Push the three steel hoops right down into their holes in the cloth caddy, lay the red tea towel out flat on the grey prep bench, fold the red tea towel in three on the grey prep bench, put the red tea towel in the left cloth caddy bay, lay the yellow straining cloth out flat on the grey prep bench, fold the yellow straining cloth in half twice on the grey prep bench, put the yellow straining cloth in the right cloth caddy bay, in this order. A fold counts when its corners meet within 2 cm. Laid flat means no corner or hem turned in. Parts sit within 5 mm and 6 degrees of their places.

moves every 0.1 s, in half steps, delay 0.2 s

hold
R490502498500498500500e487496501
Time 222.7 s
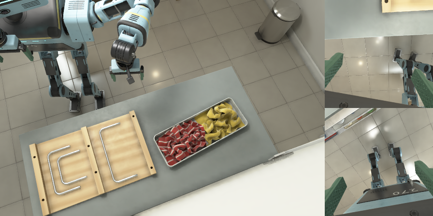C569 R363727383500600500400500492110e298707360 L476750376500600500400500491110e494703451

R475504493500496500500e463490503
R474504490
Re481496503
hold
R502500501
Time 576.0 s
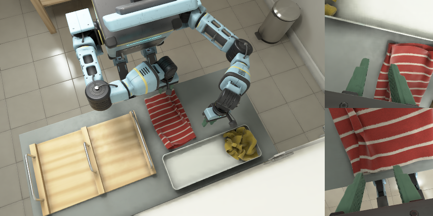C569 R519788380502600495407500464046e450726345 L568778333480596481410474465032e604746413

hold
hold
R494494487 L502498505501500498500
R489490474 L505496510501500496503
R484486464503500499500 L508496514502500494500
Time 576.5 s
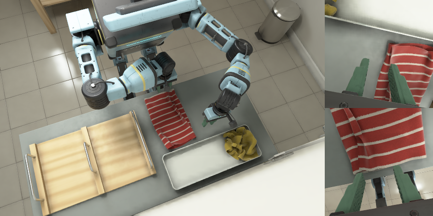C569 R517782379503599490407500464046e449723345 L568778333480596481410474465032e604747413

R480486458504500501503 L511496517505500493505
R475484448504500501500 L514496520506500490500
R474484441504500501496 L516496525507500488503
R475482432504500501500e455496494 L516494532507500488500
R479480427504500501500 L512494535507500488500
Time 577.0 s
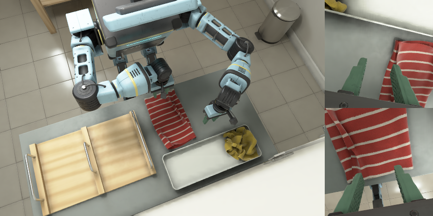C569 R513779371503600492407500464049e440723343 L570777337484597483409479465039e605745415

R485478423504500501500 L504494540508502490500
R490478421503500503500 L495494547509502493500
R499482418503500503500 L490494554511500494500
R507484419504500501500 L487494555510500495500e512480518
R508490428504500501500 L488494549510500495500e511468517
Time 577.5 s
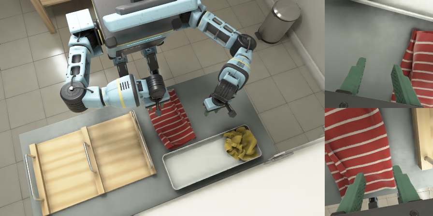C569 R507773349501600497407500464044e430723342 L572775348496599491407493465042e608743418

R504492439504500501500 L491494541510500495500e508466512
R502496451 L494498532508500497500
R501498464 L495500524e506486511
R502494479 L497496514
hold
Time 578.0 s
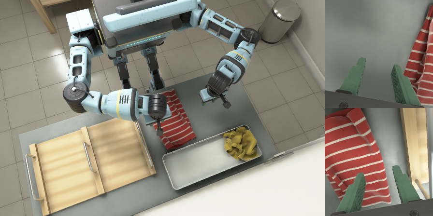C569 R508770331500600501407500464044e432724342 L569774360500600500407500464042e611738422

hold
hold
hold
hold
R502500501
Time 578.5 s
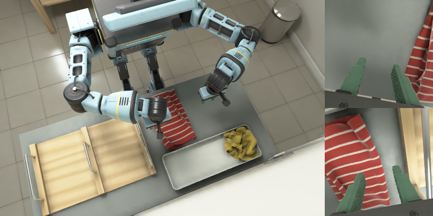C569 R508770328500600500407500464044e433723342 L569774362500600500407500464042e612736424

R504500501 B500498500
R507500503 B500496500
R509500504 B500495500
R513500505 B500493500
R517500506 B500491500
R519500507 B500490500
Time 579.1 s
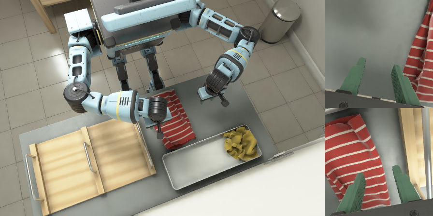C569 R509770328500600500407500464044e433723341 L567774361500600500407500464042e611736423

R521500508 B500489500
R524500509 B500487500
R528500511 B500486500
R526500510 B500485500
R528500511 B500485499
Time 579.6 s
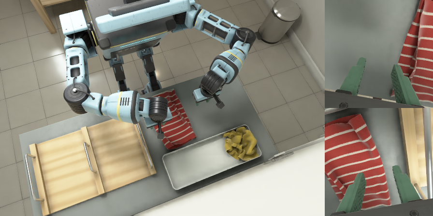C569 R509770328500600500407500464044e433723340 L562774359500600500407500464042e605736421

R530500511 B500484499
R532500512 B500484500
R532500512 B500484500
R528500511 B500484500
R530500511 B500484500
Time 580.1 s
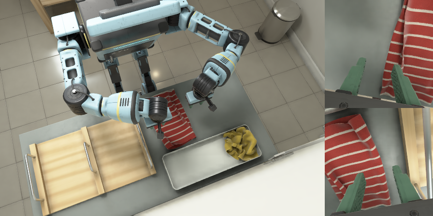C569 R509770328500600500407500464044e433723339 L554774356500600500407500464042e597736418

R528500511 B500485500
R526500510 B500486500
R526500510 B500487500
R522500509 B500488500
R519500507 B500490500
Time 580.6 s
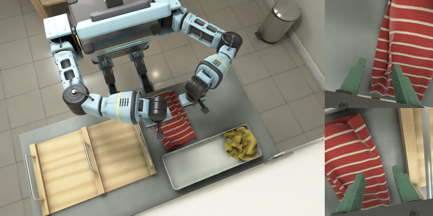C569 R508770328500600500407500464044e433723339 L546774353500600500407500464042e589736415

R517500506 B500491500
R517500506 B500492500
R514500503 B500494500
R507500503 B500496499
R504502501 B500498499
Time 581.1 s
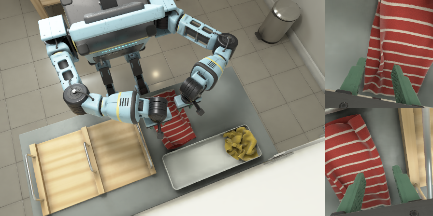C569 R509770328500600500407500464044e433723339 L541774351500600500407500464042e584736413

hold
hold
hold
hold
L493508512500500500503
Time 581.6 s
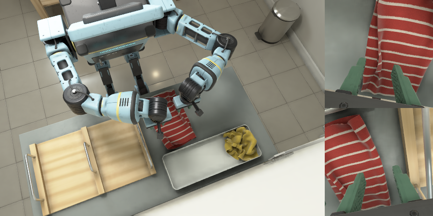C569 R509770328500600500407500464044e433723340 L540774351500600500407500464042e583736412

R500500500 L484516526500500500494
L478522535
L477524538500500500496
L474526539
L472528541
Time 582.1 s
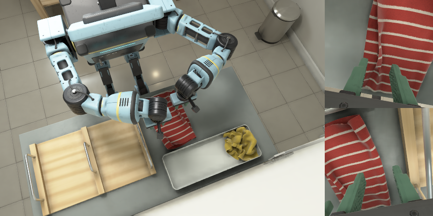C569 R509770328500600500407500464044e433723340 L536777356500600499407500464032e584738414

L474530541
L475532542502498501497
L477534538502500501507
L480532535
L482530530e505508510
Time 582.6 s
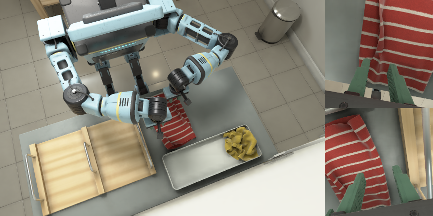C569 R508770328500600500407500464044e433723340 L530784366500600500407500464029e586742418

L484526524
L491516514
L498506506500500500503
hold
L500498500500500500496
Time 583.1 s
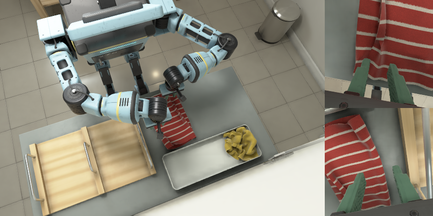C569 R508770328500600500407500464044e433723340 L525792374500600500407500464032e587745419

L501502498500500500495
L501516492
L502530488
L501532492
L499528497
